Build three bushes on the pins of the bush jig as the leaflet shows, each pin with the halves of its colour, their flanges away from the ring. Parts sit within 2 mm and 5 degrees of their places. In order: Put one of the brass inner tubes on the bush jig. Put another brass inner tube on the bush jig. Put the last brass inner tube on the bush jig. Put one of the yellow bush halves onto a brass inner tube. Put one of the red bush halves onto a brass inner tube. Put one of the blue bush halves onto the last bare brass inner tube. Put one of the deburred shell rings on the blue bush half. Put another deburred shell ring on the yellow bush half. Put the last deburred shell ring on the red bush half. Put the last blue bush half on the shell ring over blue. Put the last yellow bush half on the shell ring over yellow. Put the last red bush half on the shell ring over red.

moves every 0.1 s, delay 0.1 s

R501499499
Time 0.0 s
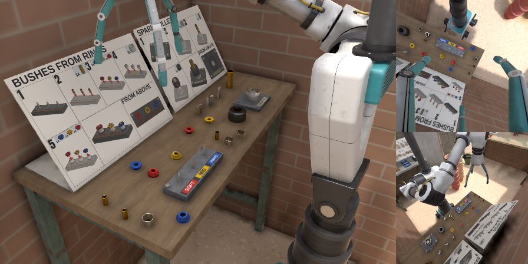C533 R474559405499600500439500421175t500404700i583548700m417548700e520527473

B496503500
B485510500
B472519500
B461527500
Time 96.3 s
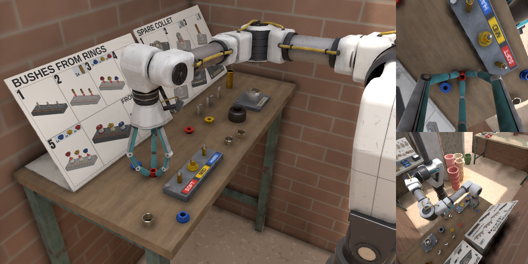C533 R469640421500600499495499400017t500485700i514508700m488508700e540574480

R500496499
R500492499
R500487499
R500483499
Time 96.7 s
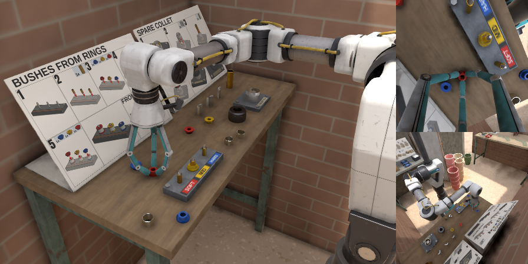C533 R469639422500600500495500400017t500485700i514508701m488508700e540574480

R500479499
R500475499
R500471499
R502469497
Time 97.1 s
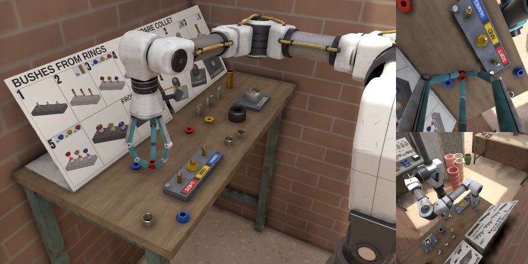C533 R469632422500600500495500400017t500485700i514508701m488508700e540571480

R505469494
R511474489
R518482483
R523491480
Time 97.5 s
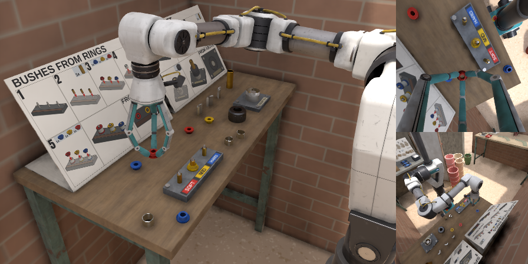C533 R471623420500600500495499400017t500485700i514508701m488508700e540566479

R525497479
R525501480e502499503
R524502480
R522503482
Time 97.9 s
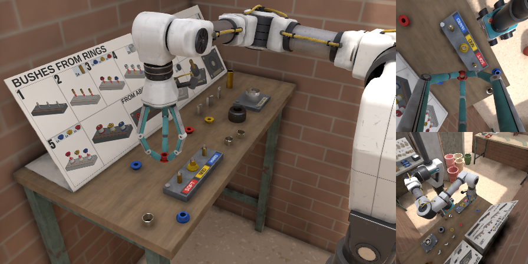C533 R479622413499600500495500400017t500485699i514508701m488508700e540565480

R520504484
R516506487
R513506491
R508506494
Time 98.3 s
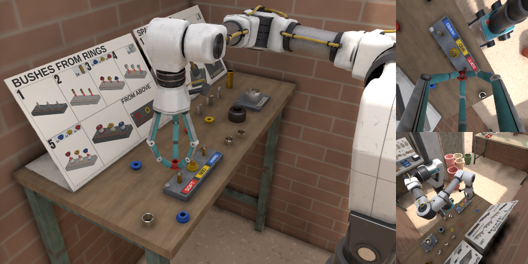C533 R485624409499600500495500400017t500485699i514508701m488508700e541566481

R505504496
hold
hold
hold
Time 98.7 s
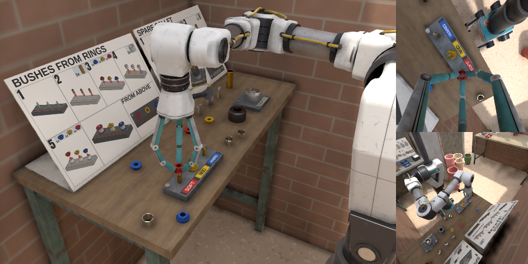C533 R487625408500600500495500400017t500485699i514508701m488508700e541567481

hold
R501500498
R502501498
R502502498
R501503498
R500504499
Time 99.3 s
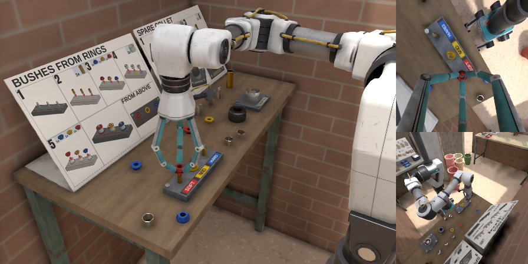C533 R487626408500600500495500400017t500485699i514508701m488508700e541567481

R500504499
R500504499
R501503498
R501503498
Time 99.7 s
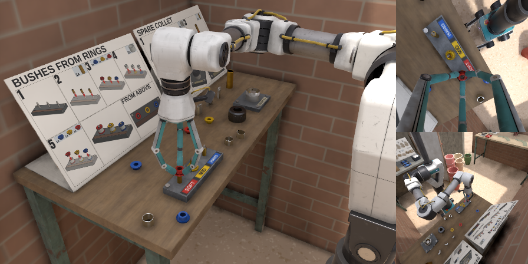C533 R487627408500600499495499400017t500485699i514508701m488508700e541568481

R501502498
R500502499
hold
hold
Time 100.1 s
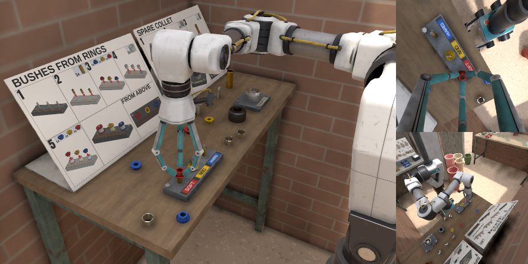C533 R487628407500600500495499400017t500485699i514508701m488508700e541569481

R500500499
R500501499
hold
R500501499
hold
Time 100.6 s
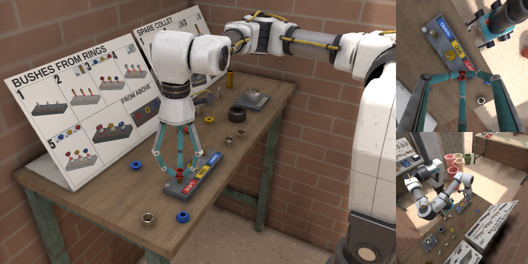C533 R487629408500600500495500400017t500485699i514508701m488508700e541569481

R500501498
R500501498
R500502498
R501502499
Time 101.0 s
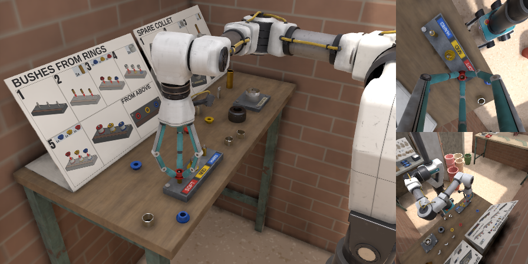C533 R487629408500600500495500400017t500485699i514508701m488508700e541569481

R501503499
R501503499
R501504499
R501505499
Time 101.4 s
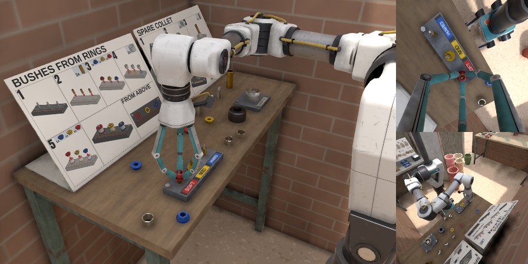C533 R487631408500600500495500400017t500485699i514508701m488508700e541570481

R501506499
R501506498
R501507498
R501507498
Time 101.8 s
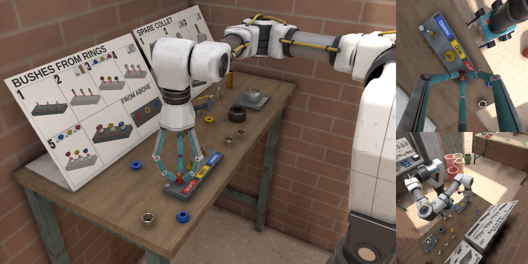C533 R487633408500600500495500400017t500485699i514508701m488509700e541571481

R501506498
hold
R501502498
hold
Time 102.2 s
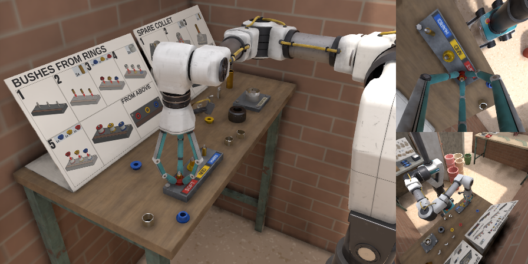C533 R487634408500600500495500400017t500485700i513508700m488508700e542572481

R501501498
R500501498
R500501498
R500501498
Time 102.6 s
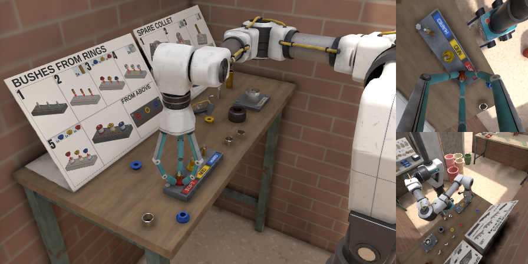C533 R487635408500600500495500400017t500485700i513508700m488508700e542573481

R501501499
R501502499
hold
R500499499t500499500
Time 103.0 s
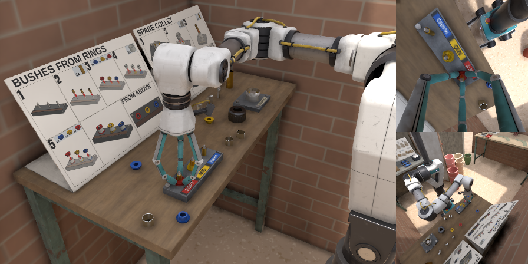C533 R487635408500600499495499400017t500485700i513507700m488508700e542573481

Rm505498499
Rt500501500
hold
Rt500504499
Rt500505498i494498498
Rt500501500i495498499m504499499
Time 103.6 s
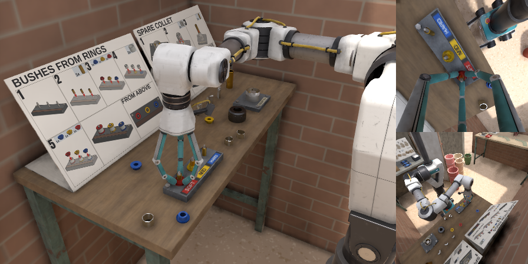C533 R487635408500600499495499400018t500484700i513507700m487508700e542573481

Rt500500501i498499500m501499500
Rt500499501i501500500m499500500
Rt500498500
Rt500498500i502501500m498501500
Rt500497500i502501500m498501500
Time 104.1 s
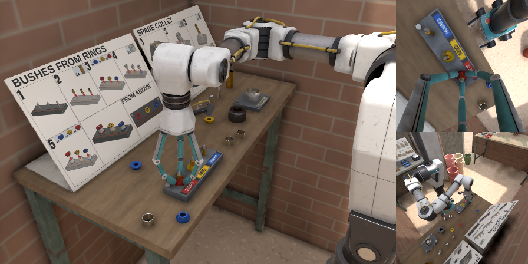C533 R487635408500600500495499400020t500483701i514508701m486508701e542573481

Rt500495500i505503500m494504500
R501499498t500493499i506504499m493504499
Rt500496499
Rm498501499
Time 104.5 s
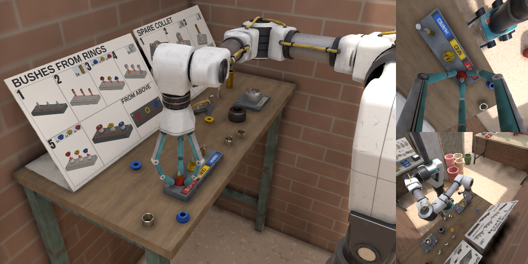C533 R487635408500600500495500400032t500477700i519510700m481511700e542573481

hold
hold
R500497499
R500495499500499500500
R500490499500498500500
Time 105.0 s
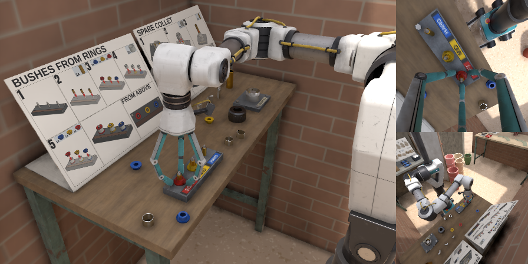C533 R487635407500600500495500400036t500475700i521512700m479512699e541573481

R500485499501497500500
R500479496501496500500
R501475491500495500500
R502479481500494500500
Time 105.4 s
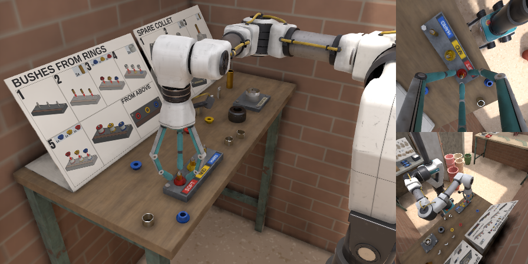C533 R487630407500600500499500400036t500475700i521512700m479512699e541570481

R504485472500493500500
R505492464500492500500
R505496459500492500500
R505500458500492500500
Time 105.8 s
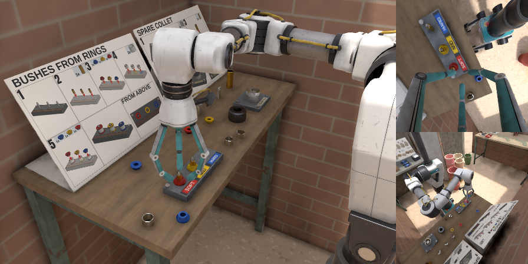C533 R488625399500600500507500400036t500475700i521512700m479512699e537567476

R504505458500492500500
R503513464500492500500
R503520472500492501500
R502526483500493501500
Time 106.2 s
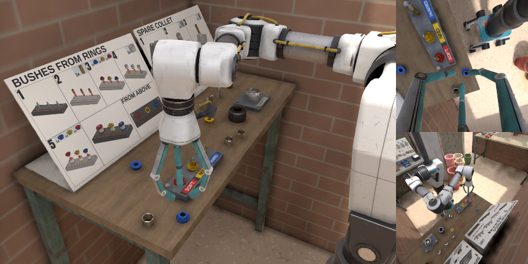C533 R489627386500600500516500401036t500475700i521512700m479512699e531568468

R501528491500494501500
R500526497500495500500
R500522498500496500500
R500516500500497500500
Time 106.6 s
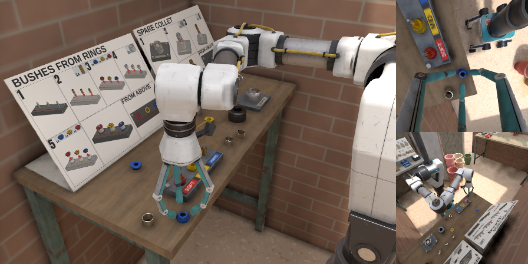C533 R489636383499600500523500403036t500475700i521512700m479512699e530573465

R501510499
R501505499
R501502499500499500500
hold
